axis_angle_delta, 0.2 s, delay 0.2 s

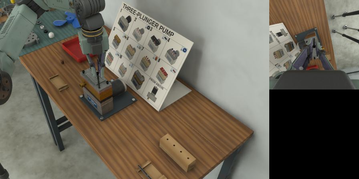R 551 -120 225, 0 0 -100, -96 27 0, 9. Base. Camera 246 -791 826, 41 60 -69, 82 -57 -1

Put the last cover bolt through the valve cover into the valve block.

position: 0.0 0.0 -0.8; gripper: 0.6
